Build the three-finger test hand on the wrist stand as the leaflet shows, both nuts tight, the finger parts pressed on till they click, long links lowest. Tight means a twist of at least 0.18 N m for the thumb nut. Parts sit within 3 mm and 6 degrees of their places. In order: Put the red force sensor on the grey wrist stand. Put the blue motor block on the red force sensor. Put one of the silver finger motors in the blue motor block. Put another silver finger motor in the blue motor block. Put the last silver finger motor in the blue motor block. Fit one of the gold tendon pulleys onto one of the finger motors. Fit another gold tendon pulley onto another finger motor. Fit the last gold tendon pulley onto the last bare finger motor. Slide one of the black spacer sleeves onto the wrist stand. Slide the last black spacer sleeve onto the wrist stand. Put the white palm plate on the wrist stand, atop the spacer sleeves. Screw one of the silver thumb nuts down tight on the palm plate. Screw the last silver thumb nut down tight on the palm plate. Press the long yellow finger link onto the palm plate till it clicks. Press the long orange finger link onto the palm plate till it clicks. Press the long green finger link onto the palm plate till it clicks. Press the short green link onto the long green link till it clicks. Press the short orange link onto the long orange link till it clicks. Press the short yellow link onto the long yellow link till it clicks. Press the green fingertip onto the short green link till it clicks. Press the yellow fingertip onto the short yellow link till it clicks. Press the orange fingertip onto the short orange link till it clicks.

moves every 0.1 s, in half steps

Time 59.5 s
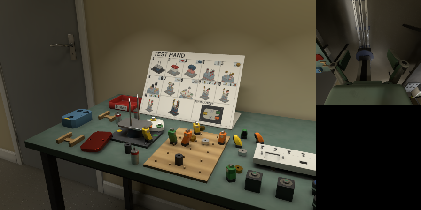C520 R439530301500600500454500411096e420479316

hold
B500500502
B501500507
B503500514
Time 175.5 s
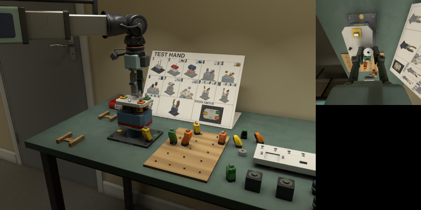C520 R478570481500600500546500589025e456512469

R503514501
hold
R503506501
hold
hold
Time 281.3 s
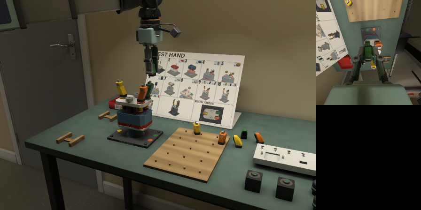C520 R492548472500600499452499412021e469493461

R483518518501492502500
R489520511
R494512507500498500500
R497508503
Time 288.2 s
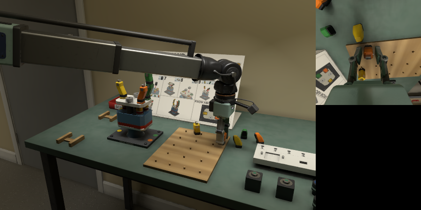C520 R551605454500600500448500414036e527543448

hold
hold
hold
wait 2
R498468501500498500500
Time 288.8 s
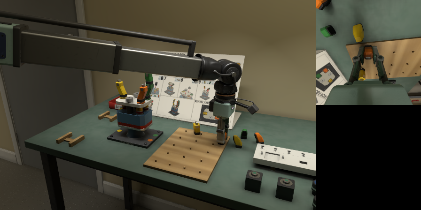C520 R551605454500600500448500414021e527543448

R498432501500490500500
R500392500500458500500
R501374497500424500500
R499368498500398500500
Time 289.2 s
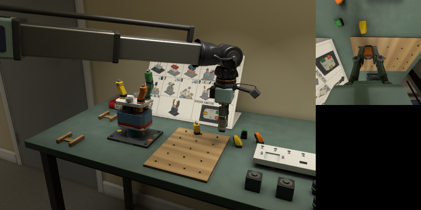C520 R551590454500600500467500406021e526530448

R490372497500390500500
R472382501500388500500
R452394504500386500500
R431406511500382500500
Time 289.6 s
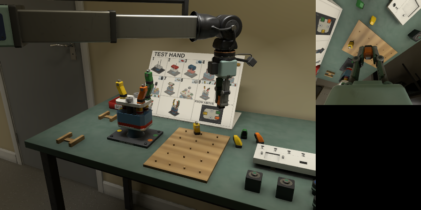C520 R547569454500600500531500405021e522511448

R415414515500380500500
R400424519500376500500
R389434519500372500500
R378442519500372500500
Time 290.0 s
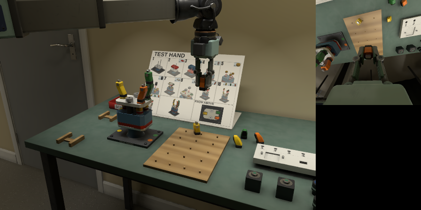C520 R531555457500600500587500450021e507499450

R373448517500372500500
R370446520500376500500
R368444521498376501500
R365446523500376500500
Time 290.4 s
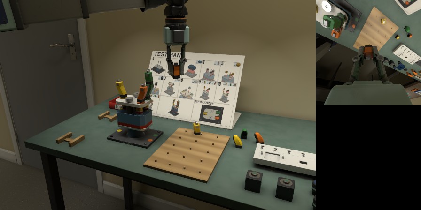C520 R509546460501600500598499522021e485491452

R364454521500374500500
R380476518500380500500
R406502514498394501500
R443538508499428503500
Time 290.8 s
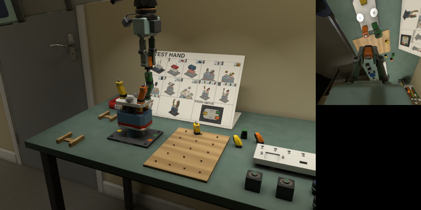C520 R487540464501600500560499580021e464487454

R476562503501462502500
R492558501
R499540503
hold
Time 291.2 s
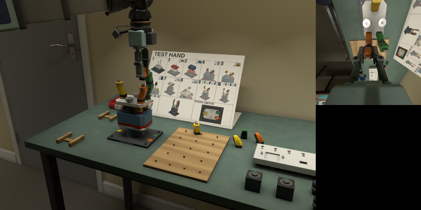C520 R484550464500600500546500589021e461495454

hold
hold
hold
R500506500
R501512502
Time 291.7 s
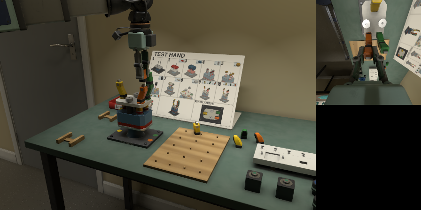C520 R484551464500600501546499589021e461495454

R501518502
R501518502
R500516500
R502514499
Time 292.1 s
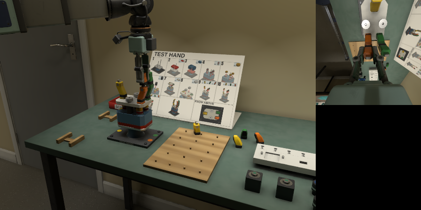C520 R484554465500600501546499589021e461498454

R502510499
hold
hold
R500500500
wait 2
R501500502
R501502502
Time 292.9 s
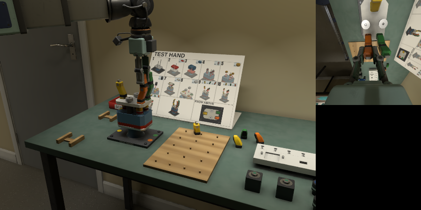C520 R484555465500600501546499589021e462499454

R502506504
R501508502
R501508502
hold
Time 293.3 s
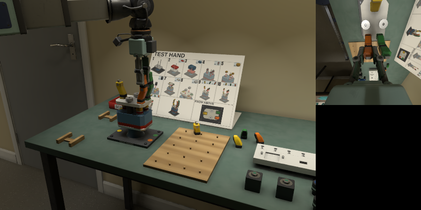C520 R484555465500600500546500589021e462500455

hold
hold
R501504502500500500514
R501502502500500500506
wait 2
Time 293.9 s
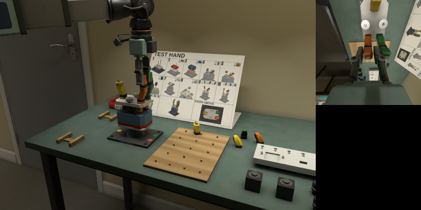C520 R484555465500600500546500589027e462500455

hold
hold
R500462500500504500500
R500422500500512500500
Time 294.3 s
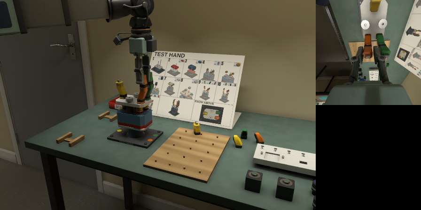C520 R484553465500600500547500588027e462499455

R499388498501540502500
R499384498500570504500
R511408500499592507500
R525444503497600508510
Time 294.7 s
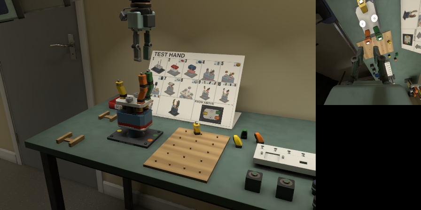C520 R485535465498600500577501564027e463483455

R546490507494606507500
R565526510492610507500
R581562514492614507500
R593588516490618508500
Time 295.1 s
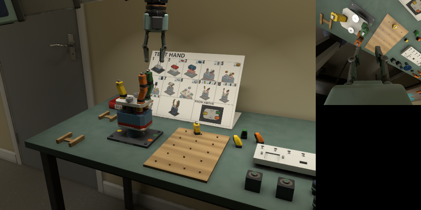C520 R496540467493600499600507503037e475484457

R596602519490616506500
R597608521489614505500
R595604522487612505500
R597602521487610505500
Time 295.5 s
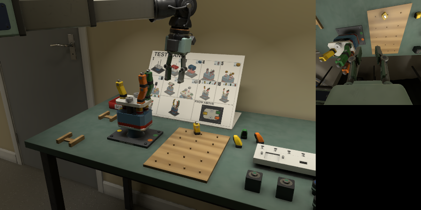C520 R513558470488599498579508440037e494500461

R597600521485608506500
R594600520484604504500
R580602517486590503500
R561602512488574503500
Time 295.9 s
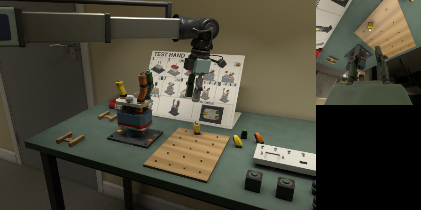C520 R529575473484599498532503405037e512515466

R536596509492550501500
R517584504496530500500
R507564501497514499500
R504542498
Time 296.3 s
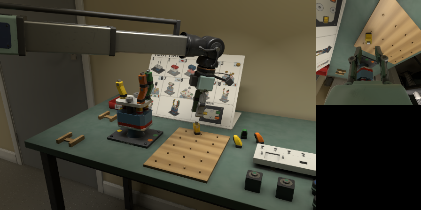C520 R532589474483599498514500401037e518529467

R504524498
hold
hold
hold
R500524500
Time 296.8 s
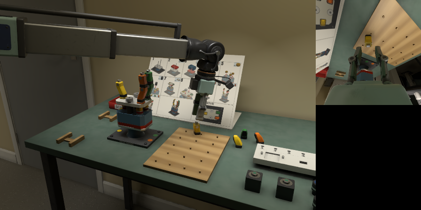C520 R532591474483599498514500401037e518532467

R500544500
R498552501
R498540501
R498522501
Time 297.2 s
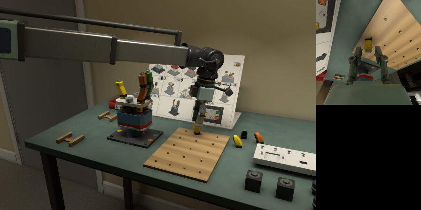C520 R532598474483599498514500401037e518538467

R500510500
hold
R500500500500502500463
hold
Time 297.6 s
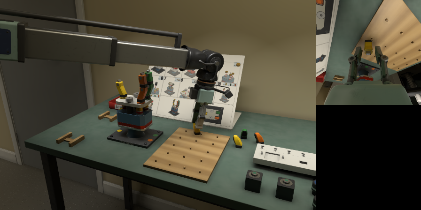C520 R532600474483599498514500401037e518539467

hold
hold
hold
hold
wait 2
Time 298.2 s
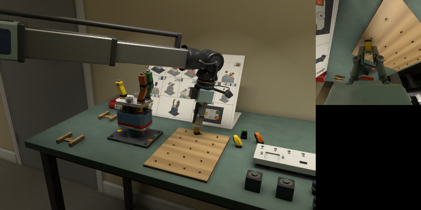C520 R532599474483599498513500401021e518539467

R499472498500498500500
R494442502500494500500
R479414513504476498500
R459406527505456496500
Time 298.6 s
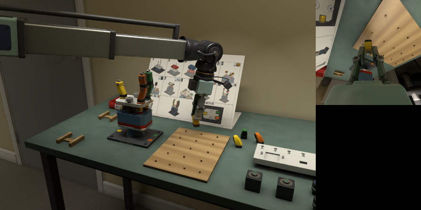C520 R530590475484599498521501402021e517532467

R433410542509430494500
R413416552510410492500
R404420556510396492500
R402424555507392491500
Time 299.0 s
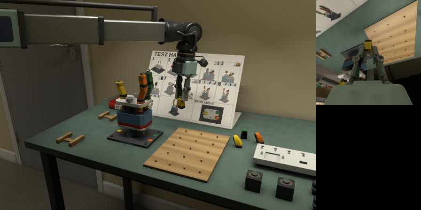C520 R516575484490599496567503426021e501518474

R400426547505392491500
R398430535503392492500
R399430524501390493500
R400430515500390494500
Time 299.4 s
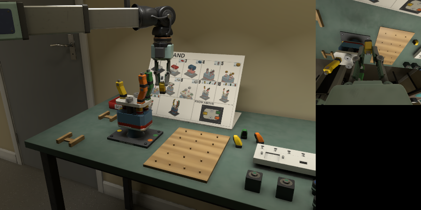C520 R499563490499600494598500482021e480507480

R399428500497390493500
R395428486495392493500
R393428475493392494500
R391430466491392495500
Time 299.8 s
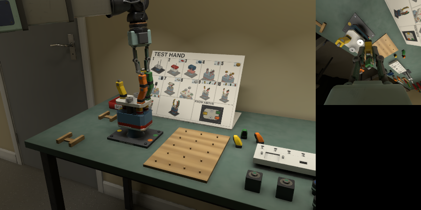C520 R481550488507599493589496545021e459497479

R391432465489394494500
R396440467487400495500
R420470474488422496500
R451502485491448499500
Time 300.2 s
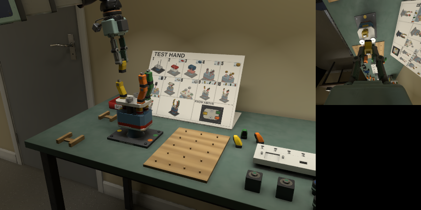C520 R464541482515599493553499585021e437489473

R477520492496474500500
R488522496498488501500
hold
hold
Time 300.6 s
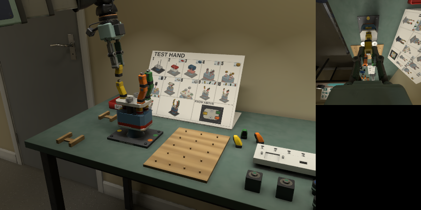C520 R462545482515599492546500589021e434491471

hold
R500500500
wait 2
R501506502
R501512502
R502516504
R501518502
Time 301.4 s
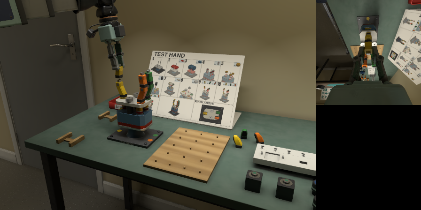C520 R462546482515599492546500589021e434493472

R498518501
R498518501
R498512501
hold
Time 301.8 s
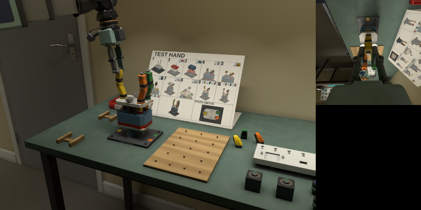C520 R462549482515599492546500589021e434495472

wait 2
R500502500
R500504500
R500508500
R500510500
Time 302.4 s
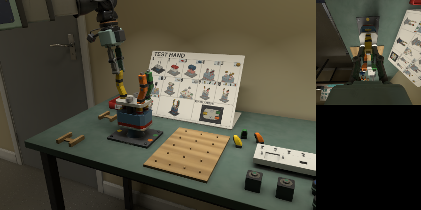C520 R462550482515599492546500589021e434496472

R500510500
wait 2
R501506502
R501502502500500500514
R501502502500500500508
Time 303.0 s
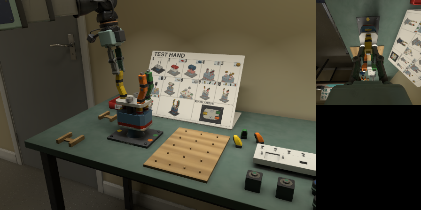C520 R462550482515599492546500589022e434496472

hold
hold
hold
hold
R505466502
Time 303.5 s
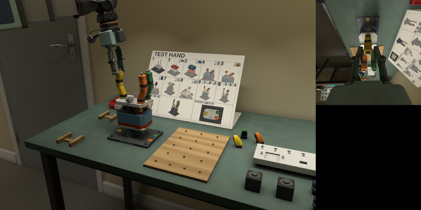C520 R462550482515599492546500589029e434496472

R513436501500504500508
R544426497503512501500
R575444489505522502500
R611472485507532501500
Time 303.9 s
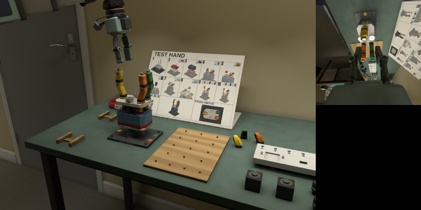C520 R470539481514599493553499585037e440487472

R631490483507540501500
R640500482507542501500
R640504482507542501500
R632512481507542501500
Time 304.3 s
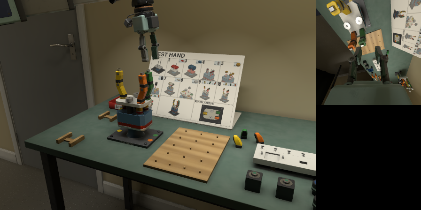C520 R494539478511599494572496569037e463486470

R626522481507542501500
R624536480505542502500
R625548477505542502500
R625558479505542502500
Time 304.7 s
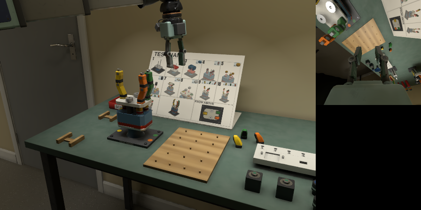C520 R515545475508600495587495549037e485490468

R624568480505542502500
R617576485505542502500
R611586485505544502500
R607596487505544502500
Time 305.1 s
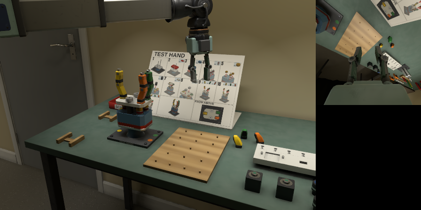C520 R535559472505600497597496525037e507501465

R605604488505546502500
R605606488505544502500
R605606488503544503500
R604606486503544503500
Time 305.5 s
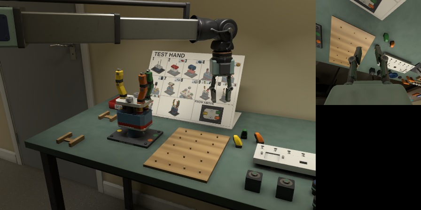C520 R553577470503600498600497499037e526516463

R601604489503542503500
R593596490503542503500
R581584491503538503500
R562562492501528502500
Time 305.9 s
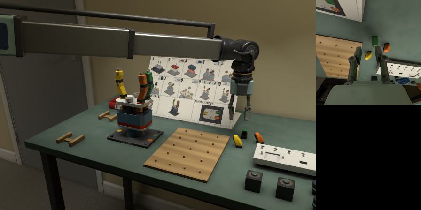C520 R569593468500600500597500475037e544532461

R540542492501516502500
R521520494500506500500
R509508496
hold
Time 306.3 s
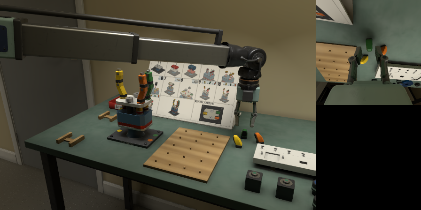C520 R573597467500600500595500470037e549537460

hold
hold
R503516503
R508536503
R507556501
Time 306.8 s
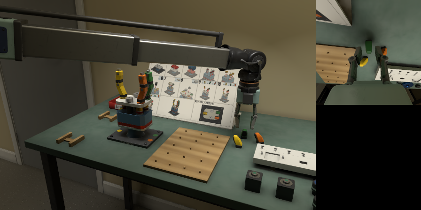C520 R574600468500600500595500470037e550539461

R506562498
R501552497
R499534498
R498518501
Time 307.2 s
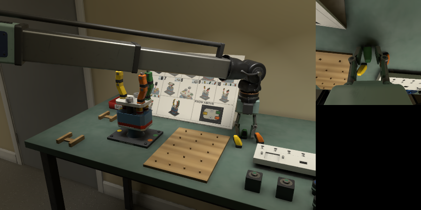C520 R574609467500600500595500470037e551547461

hold
hold
R500500500500500500463
hold
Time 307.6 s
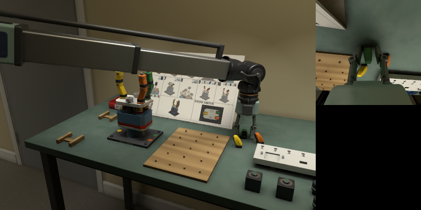C520 R574609467500600500595500470035e550548461

hold
hold
hold
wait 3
R489470500500506500500
